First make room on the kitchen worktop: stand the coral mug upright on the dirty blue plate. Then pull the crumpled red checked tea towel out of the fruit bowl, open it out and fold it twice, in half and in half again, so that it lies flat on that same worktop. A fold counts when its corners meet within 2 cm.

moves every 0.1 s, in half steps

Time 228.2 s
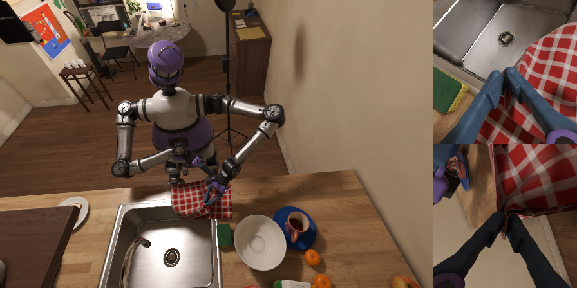C551 R481733383573556460468579553002e363716386 L474733343443562446432500573002e559666423

R533542505 L528542500
R528536505 L523534501
R516520504 L513520499
hold
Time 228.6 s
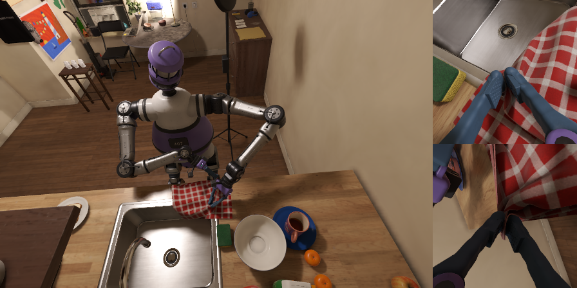C551 R485739383573556460468579552002e368720388 L478739344443562446431500573002e561669424

R501500503
hold
hold
hold
R501500503
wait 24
R504500501 L501500498
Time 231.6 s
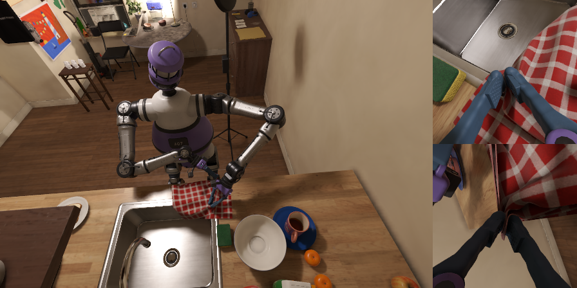C551 R485739383573556460468579553002e368720389 L478739344443562446431500573002e561669424

R514500503 L506500500e501492503
R526502504 L513500505e499478504
R533504505 L512500507e485452494
R533504505 L515498506e474434490
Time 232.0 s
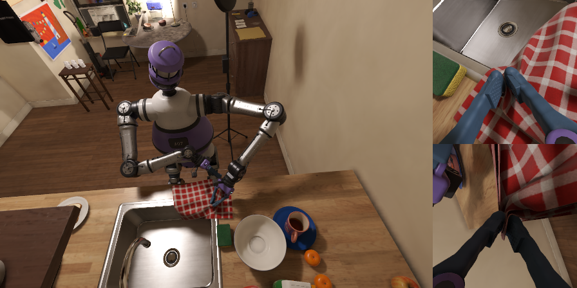C551 R491740384573556460468579553002e372720389 L481739345443562446431500573002e560664424

R529502503 L517496505e483452500
R526500504 L517498505498498499500e500484506
R518500503 Le502500505
L502500501
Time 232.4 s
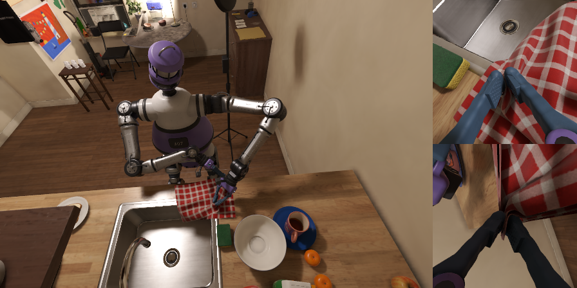C551 R495740384573556460468579553002e377720390 L484739346443562445431501572002e558658424

hold
hold
hold
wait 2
L501500498
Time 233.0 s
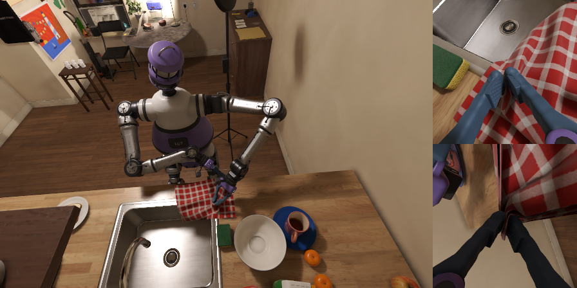C551 R495740384573556460468579552002e377720390 L484739346444562445431501572002e558658425

hold
R504502501 L505504498509492504500e504510501
R506504502 L510510497518480509500e510522506
R506504502 L512514498520474510500
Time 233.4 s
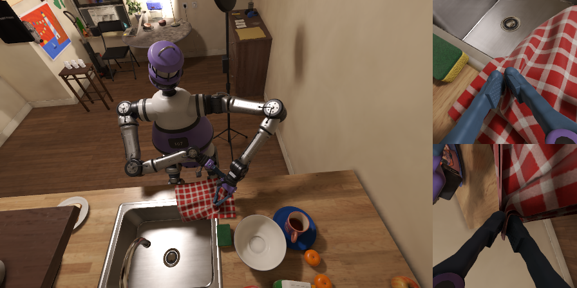C551 R496740384573556460468579552002e378720390 L485741346446564446425492565002e559660425

R506504500 L512512496520470510500
R506504500 L512510496520470508500e520550515
R506504502 L512512498520472508500e516548513
R506504502 L513514499520470510500e507534505
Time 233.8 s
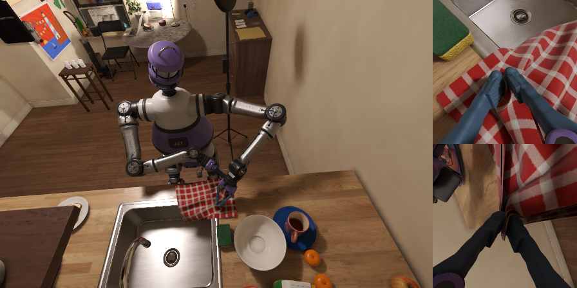C551 R497741384573556460468579552002e379720391 L487743346454570445413477545002e563670428

R506504500 L512514498520470510500e504518501
R506504500 L509512499519472507500
R506504502 L509512499519476507500
L504510500511484504500
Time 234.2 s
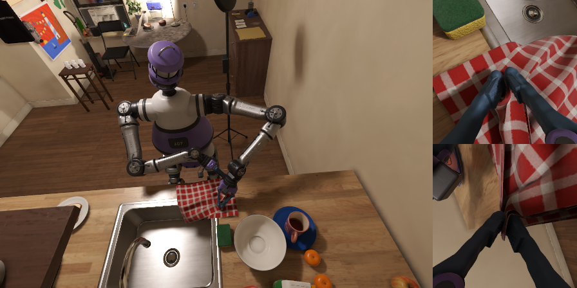C551 R498742384573556460468579552002e380721391 L490745346460574447409467523002e563673428

L501506498504494501500
hold
hold
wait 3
L500500500500500500500
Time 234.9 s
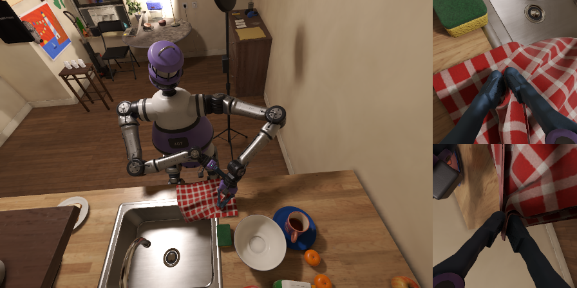C551 R498742384573556460468579552002e380721391 L490746346460575447408466522002e563673427

hold
hold
R500500500
hold
R500500500500500500520 L500502500500500500518
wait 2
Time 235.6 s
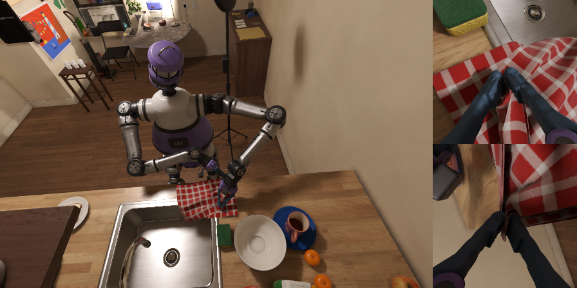C551 R498742384573556460468579552007e380721391 L490746346460575447408466522005e563673427

hold
hold
hold
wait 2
L505500498
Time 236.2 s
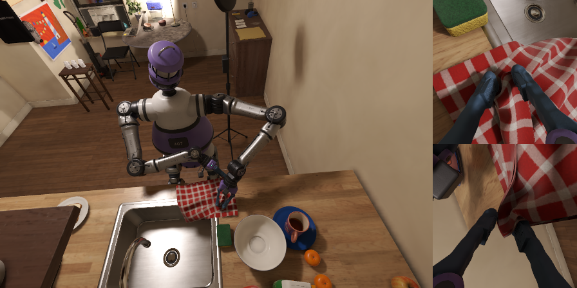C551 R498742385573556460468579552023e380721391 L490746346460575447408466522020e563673427

L518502499
R500498506 L529502499
R503494520 L533502498
R501486530 L533502498e513512522
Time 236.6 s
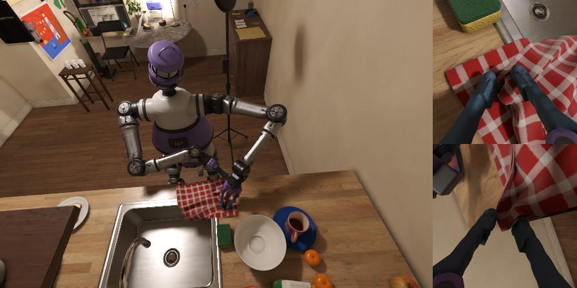C551 R499741387573556460468579553023e381721391 L496746345460575447408466522020e565673430

R492476531 L533502498e513518522
R476458523 L535504499
R459442505 L535502499
R445434491 L537500500
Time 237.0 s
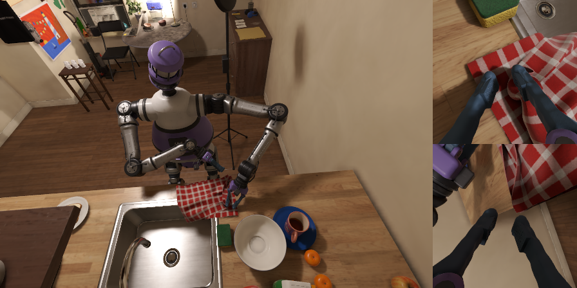C551 R492731391573556460468579552023e378719390 L503747345460575447408466522020e567675435

R438432484 L539498499
R430438481500502500500 L542494502
R418450478499504497500 L548484504
R406464475497506497500 L548468509501500498500
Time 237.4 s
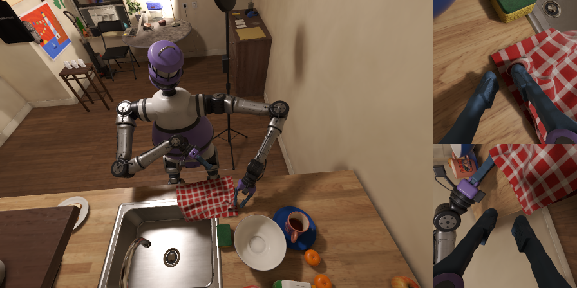C551 R475719386573554458470580553023e365713385 L514744346460575447408466521020e570677441

R397474472497508497500 L546450514501498498500
R396478469497508497500 L544440520503496499500
R396482469497508497500 L541436521503496497500
R394482468497508497500 L537442519
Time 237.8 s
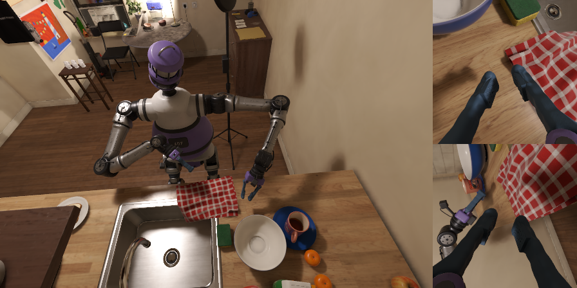C551 R452714380572551453476582552023e342712387 L523731350463576447407468519020e573676451

R393482470497508497500 L529454514503498499500
R395482471497508497500 L520468508
R396482469498508495500 L509486504
R396480469498508495500
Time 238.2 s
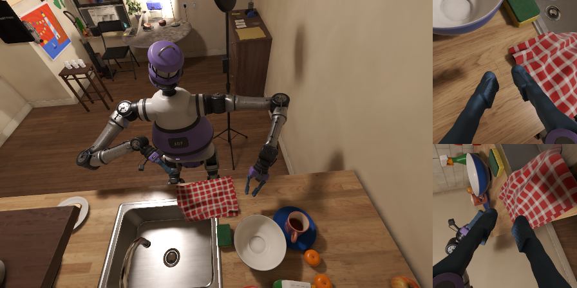C551 R429710373570548447482584552023e317708397 L527725352463577447407468518020e573676456

R396480469497510497500
R398480470497510497500
R403482472497508497500
R416484477497506497500
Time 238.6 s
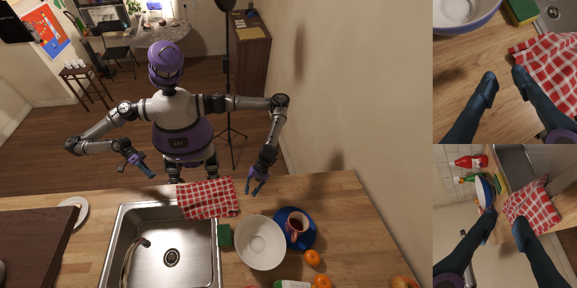C551 R407705367568545442487585551023e295699416 L526725352463577447407468518020e573676456

R438488484499504497500
R461494489
R483498493500502500500
hold
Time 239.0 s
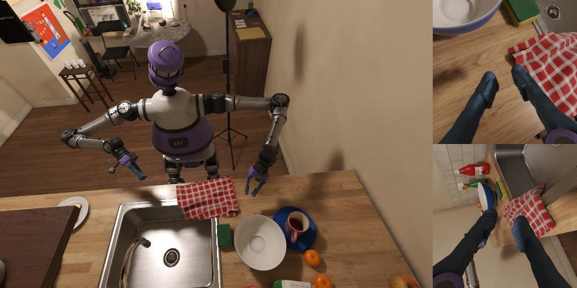C551 R400704365567544441489585551023e289694425 L526725352463577447407468518020e573676456

hold
L488504502507488494540
L478506506514476486540e493478474
L472506506517472485540
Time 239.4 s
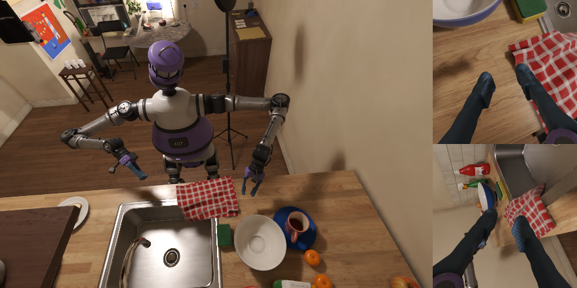C551 R400704365567544441489585551023e289694425 L523726352474582449404473505041e573674453

L474506505517472485540
L474508507517470483540
L474506507516470483530
L472508506514470486500
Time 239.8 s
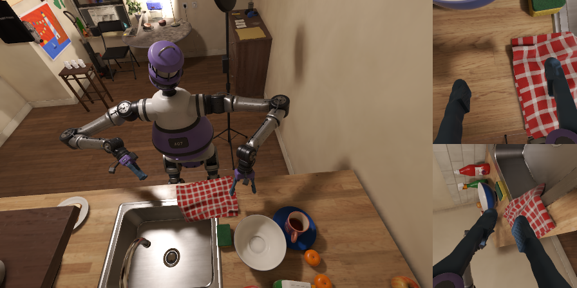C551 R400704365567544440489585551023e289694425 L517728354495590456403485481100e569668442

L473508508513468488500
L475510507513468488500
L476510506513466490500
L476510506509466493500
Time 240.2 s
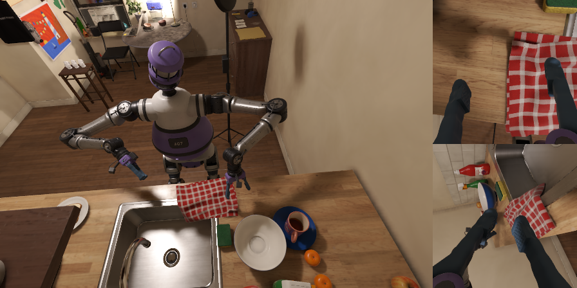C551 R400704365567544440489585551023e289694425 L513730355511593465409495459100e563663430

L477512508507466494500e467480454
L480512507506464496500
L481512505503462497500
L483514504501464498500
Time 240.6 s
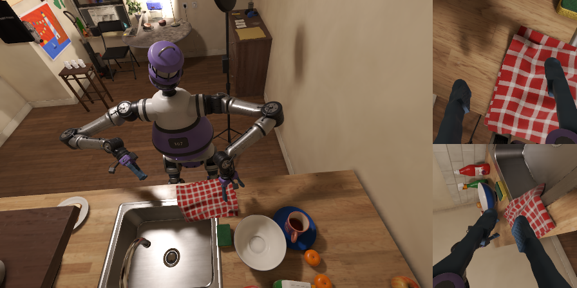C551 R400704365567544440489585551023e289694425 L507733357524594474426500433100e556660420

L485514505501464498500
L485512505500464500500
L483514504498464499500
L483514504498464499500
